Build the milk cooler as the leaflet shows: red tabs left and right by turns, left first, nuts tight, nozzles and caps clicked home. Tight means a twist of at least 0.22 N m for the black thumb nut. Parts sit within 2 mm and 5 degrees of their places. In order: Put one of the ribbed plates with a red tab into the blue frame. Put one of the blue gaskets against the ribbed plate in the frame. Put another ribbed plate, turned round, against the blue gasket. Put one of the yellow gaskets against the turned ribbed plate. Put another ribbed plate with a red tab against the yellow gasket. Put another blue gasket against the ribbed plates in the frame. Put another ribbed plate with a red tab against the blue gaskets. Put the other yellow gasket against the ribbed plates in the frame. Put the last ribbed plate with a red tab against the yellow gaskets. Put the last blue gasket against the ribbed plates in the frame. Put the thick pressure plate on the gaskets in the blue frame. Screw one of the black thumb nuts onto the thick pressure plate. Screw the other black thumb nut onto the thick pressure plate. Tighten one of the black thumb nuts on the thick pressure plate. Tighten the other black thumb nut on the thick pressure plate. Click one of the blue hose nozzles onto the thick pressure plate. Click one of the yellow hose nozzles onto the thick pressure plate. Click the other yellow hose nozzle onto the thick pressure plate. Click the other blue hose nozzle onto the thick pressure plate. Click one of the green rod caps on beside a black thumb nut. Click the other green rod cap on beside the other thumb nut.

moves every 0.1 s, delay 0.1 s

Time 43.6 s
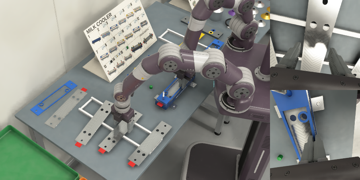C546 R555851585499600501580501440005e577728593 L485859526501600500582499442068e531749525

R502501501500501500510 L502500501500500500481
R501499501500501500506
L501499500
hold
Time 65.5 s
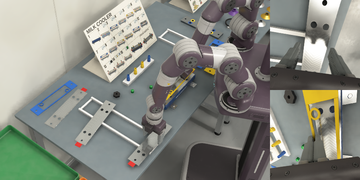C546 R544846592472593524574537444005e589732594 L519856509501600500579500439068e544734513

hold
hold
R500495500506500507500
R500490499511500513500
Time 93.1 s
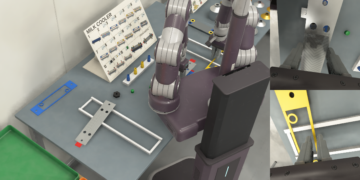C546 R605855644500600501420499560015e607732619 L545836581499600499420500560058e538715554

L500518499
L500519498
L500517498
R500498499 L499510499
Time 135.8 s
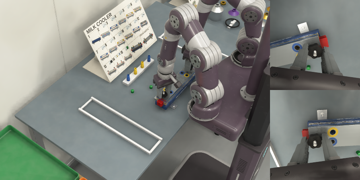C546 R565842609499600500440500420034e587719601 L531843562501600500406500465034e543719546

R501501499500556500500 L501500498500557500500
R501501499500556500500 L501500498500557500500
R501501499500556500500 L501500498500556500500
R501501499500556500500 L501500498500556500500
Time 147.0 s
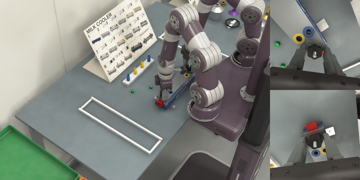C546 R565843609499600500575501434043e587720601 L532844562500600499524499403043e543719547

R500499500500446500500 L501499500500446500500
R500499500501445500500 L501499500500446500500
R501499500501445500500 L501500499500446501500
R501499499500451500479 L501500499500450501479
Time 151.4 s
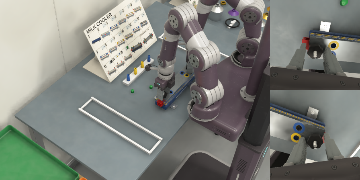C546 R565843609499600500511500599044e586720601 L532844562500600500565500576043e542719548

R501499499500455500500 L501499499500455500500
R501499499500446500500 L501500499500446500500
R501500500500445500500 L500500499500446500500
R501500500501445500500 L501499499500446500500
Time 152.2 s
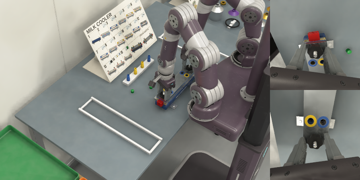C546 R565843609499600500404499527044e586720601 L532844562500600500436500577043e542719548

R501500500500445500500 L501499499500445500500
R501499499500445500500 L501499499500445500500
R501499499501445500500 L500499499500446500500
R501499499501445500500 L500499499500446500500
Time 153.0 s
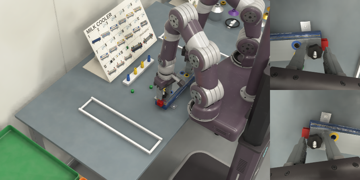C546 R565843609499600500482500402044e586720601 L532844562500600499429499430043e542719548

R501499499500445500500 L501499499500446500500
R501499499501445500500 L500499499500445500500
R500499500501445500500 L501499499500445500500
R501499500500445500500 L501500499500446500500
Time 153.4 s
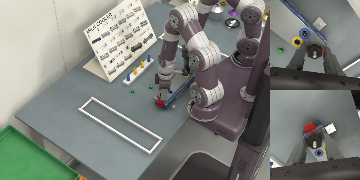C546 R565843609499600500560501420044e586720601 L532844562500600499504499400043e542719547

R501499499500445500500 L501500500500446500500
R501500499500446500500 L501499500501446500500
R500500500500446500500 L501499499501446500500
R500499500500446501500 L501499499500446500500
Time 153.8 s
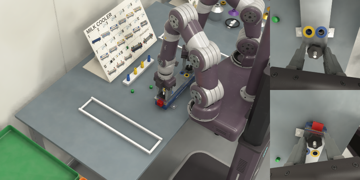C546 R565844609500600500600500491044e586720601 L532844562501600499576499435043e542719547

R501499499500450501478 L501499500500451500479
R501499499501470500500 L501500499500471500500
hold
hold
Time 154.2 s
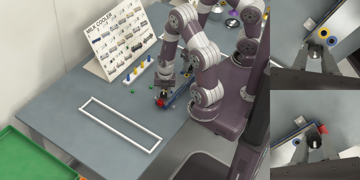C546 R565844609499600500583501555033e586720601 L531844562501600500600499496033e542719547

R501499500500506500500 L501500498500506500500
R501499500500526500500 L501500498500525500500
R501499500500545500500 L501500498499545500500
R501499500500553500500 L501500498500554500500
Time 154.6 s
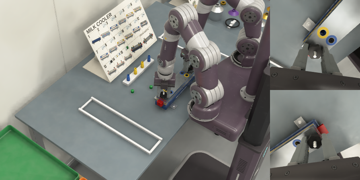C546 R565844609499600500591501541033e586720601 L532844562501600500598499482033e542719547

R501499500500555500500 L501500498500556501500
R501499500500556500500 L501500498500556501500
R501499500500556500500 L501500499500556501500
R501499500500555500500 L501500499500556501500
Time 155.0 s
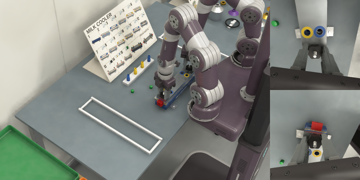C546 R565844609499600500592501462033e586720601 L532844562501600500554499416033e542719547

R501499500500555500500 L501500499500556500500
R501499500500555500500 L501500499500555500500
R501499499500555500500 L501500499500554500500
R501499499500555500500 L501500499500554500500
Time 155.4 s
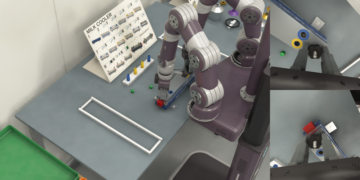C546 R565844609499600500534501406033e586720601 L532844562501600499473499404033e542719547

R501499499500554501500 L501500499500554500500
R501499499500554501500 L501500499500554500500
R501499499500555500500 L501500500500555500500
R501499499500555500500 L501500500500555500500
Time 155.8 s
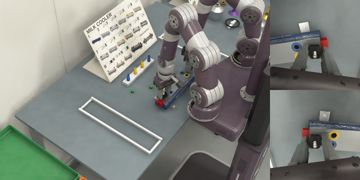C546 R565844609499600501453500412033e586720601 L532844562500600499411500454033e542719547

R501499499500555501500 L501500500500554500500
R501499499500555501500 L501500500500554500500
R501499499500554501500 L501500500500554500500
R501499499500555501500 L501500500500555500500
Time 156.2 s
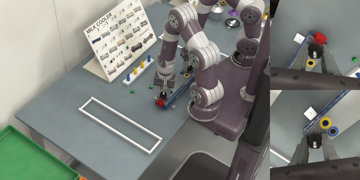C546 R565844609500600500403500475033e586720601 L531844562500600499406501534033e542719548

R501499499500555501500 L502500500500555500500
R501499499500555501500 L502500499500554500500
R501499499500555501500 L502500499500554500500
R501499499500555501500 L502500499500555500500
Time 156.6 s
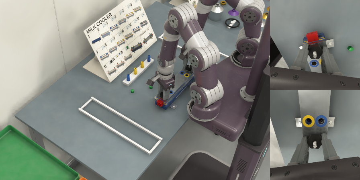C546 R565844609500600500416500555033e586720601 L531844562500600499462501592033e542719548

R501499499500554501500 L502500499500554500500
R500499499500554501500 L502500499500554500500
R500499499500550500500 L502500499500549500500
R500499499500530500500 L502500499500529500500
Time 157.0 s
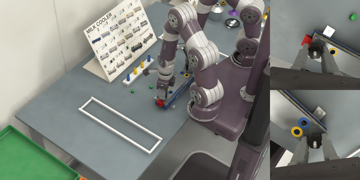C546 R565844609499600500484500599033e586720601 L531844562500600499543501590033e542719548

L502500499500510500500
hold
hold
L501499499500500500500
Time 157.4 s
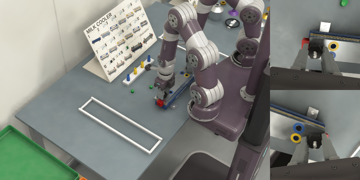C546 R565844609499600500511500599033e586720601 L531844562500600499565500576033e542719548

hold
hold
hold
L501499499500500500500
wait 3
R500499499501500501510 L501499499500500500510
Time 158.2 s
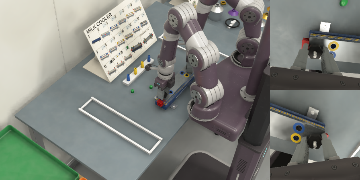C546 R565844609499600500510500599033e586720601 L531844562500600499565500576033e542719548

hold
hold
hold
R501500500500499500500 L500500500500499500500
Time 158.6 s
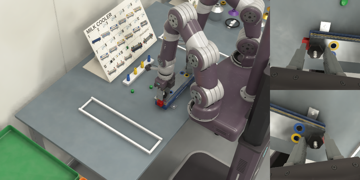C546 R565844609499600500511500599043e586720601 L531844562500600499565500576043e542719548

R501499500500484500500 L500500500500482500500
R501499500500462500500 L501500499500460500500
R501499499500449500500 L501499498500449500500
R501500499500446500500 L501499499500447500500
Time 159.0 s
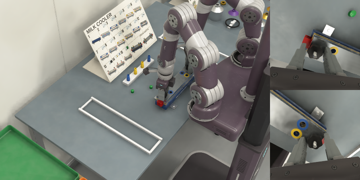C546 R565844609499600500473500596043e586720601 L531845562500600499531501595043e542719548

R501499499501445500500 L501499499500446500500
R501499500501445500500 L501499500500446500500
R501499499500446500500 L501499500500446500500
R501500499500446500500 L500500499500445500500
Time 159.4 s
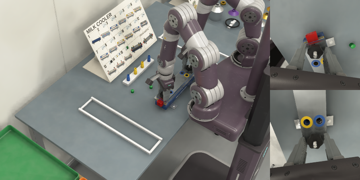C546 R565844609499600501410499545043e586720601 L531844562500600499452501588043e542719548

R501500500500446500500 L500500499500446500500
R500499500500445500500 L501499500500446500500
R500499499500445500500 L501499500500446500500
R501499499501446500500 L501499499500446500500
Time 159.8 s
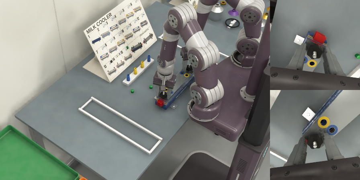C546 R565844609499600500407499464043e586720601 L531845562500600499403501524043e542719548

R501499499501446500500 L501499499500446500500
R501500499500445499500 L501499499500445500500
R501500500500446499500 L501500499500446500500
R501499500500446500500 L501500500500446500500
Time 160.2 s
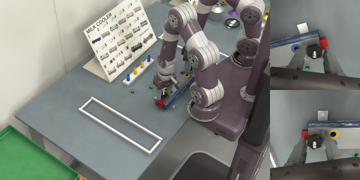C546 R565844609499600500463500407043e586721601 L531844561500600499417500445043e542719548

R501499500500445501500 L501499500500446500500
R501499499501445500500 L501499499500446500500
R501499499501446500500 L501499499500446500500
R501499499500446500500 L500499499500446500500
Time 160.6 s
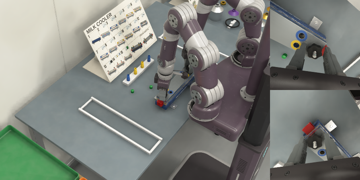C546 R565844609499600500544501410043e586720601 L532845562501600499484499401043e542719548

R501500500500445500500 L500499500500446500500
R500500500500446500500 L501500500500446501500
R500499500500446500500 L501500500500446501500
R501499499501445500500 L501499499501446500500
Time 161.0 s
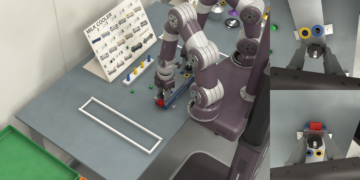C546 R565844609499600500596500471043e586721601 L531845562500600499561499421043e542719548

R501499499501446501500 L501499499501445500500
R501499499500447501479 L501499499500446500479e501501498
R501499500500462500500 L501499500500463500500
R501499500500484500500 L501499500500485501500
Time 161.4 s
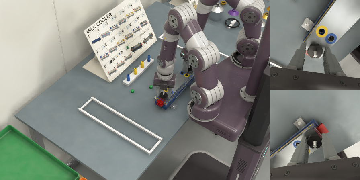C546 R565844609499600500588501548034e586720601 L531845561501600499599499488034e542719548

hold
R500499500500501500500
R500499500500517500500 L500499500500517500500
R500500500500539500500 L500499500500540500500
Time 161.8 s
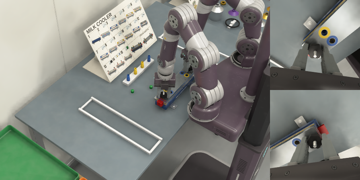C546 R565844609499600500586501551033e586721601 L531845561501600499600499492033e542719548

R500500500500552500500 L501499500500552500500
R501500500500555500500 L501499500500554500500
R501500500500555500500 L501499500500555500500
R501499500500556500500 L501499500500555500500
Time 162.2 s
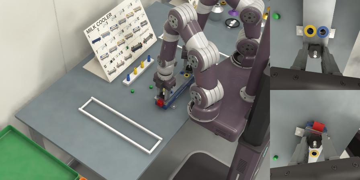C546 R565844609499600500597501477033e586721601 L531845562500600499566499425033e542720548

R501499500500555500500 L501499499500555500500
R501499500499555500500 L501499499500555500500
R501499500499555500500 L501499499500554500500
R501500500500555500500 L502499499500555500500
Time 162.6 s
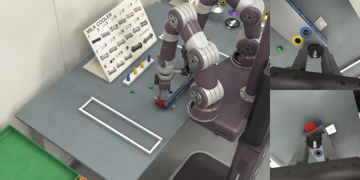C546 R565844609499600500547501412033e586721601 L531845562500600499488499401033e542720548

R502500499500555500500 L502499499500555500500
R502500499499556500500 L501499498500555500500
R502500499499555500500 L501499498500555500500
R502500499499555500500 L501499498500555500500
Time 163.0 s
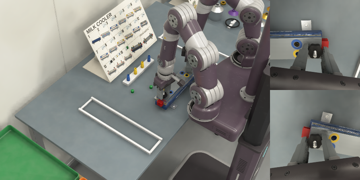C546 R565844609499600501466500406033e586721601 L531845562500600499418500442033e542719548

R502500499499555500500 L501499498500554500500
R501500499499556500500 L501499498500555500500
R501500499500556500500 L500499498500555500500
R501500499500555501500 L500499498499555500500
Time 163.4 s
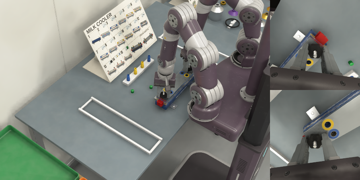C546 R565844609500600500407500463033e586721601 L532845562500600500402500522033e542719548

R501500498500555501500 L500499498499555500500
R501499498500555500500 L500499498500555500500
R501499498500555500500 L500499498500555500500
R501499498500555501500 L499499498500555500500
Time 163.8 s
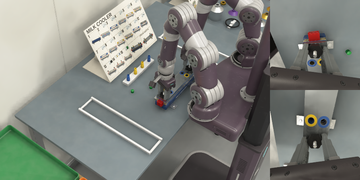C546 R565844609499600500410499544033e585721601 L532845562500600499450501587033e541719549

R500499499500539500500 L499499498500539500500
R500499499500517500500 L500499499500517500500
hold
hold
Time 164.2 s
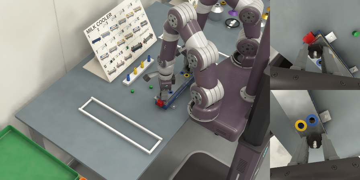C546 R565844609499600500438500579033e585721601 L532845562501600499493501600033e541719549

R500499499500511500500
R500499499500520500500
R500499499500515500500
hold
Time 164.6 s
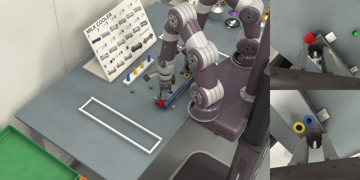C546 R566844609499600500452500588033e585721601 L532845562501600499493501600033e541719549

hold
R500499499500510500500
R500499499500517500500
R500499499500513500500
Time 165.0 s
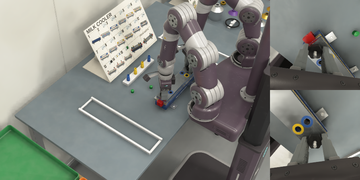C546 R566844609499600500462500592033e585721601 L532845562501600499493501600033e541719549

hold
hold
R500499499500501501512 L500499499500500501512
hold
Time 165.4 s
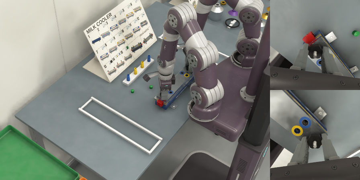C546 R565844609499600500468500595039e585721601 L532845562501600499493501600033e541719549

hold
hold
R501498499 L501498499
R501492499 L501490499
